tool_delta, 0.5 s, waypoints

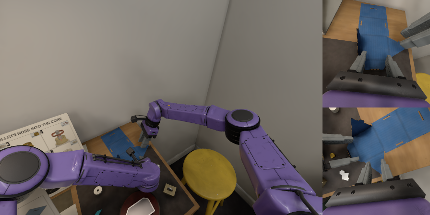R -96 611 455, -39 90 -21, -41 4 91, 29. L -126 637 361, -38 68 63, 85 0 52, 56. Base. Camera 664, 0 64 77, 100 0 0

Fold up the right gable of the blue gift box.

R470511491480470565479 L487498514500502500500 B500500500
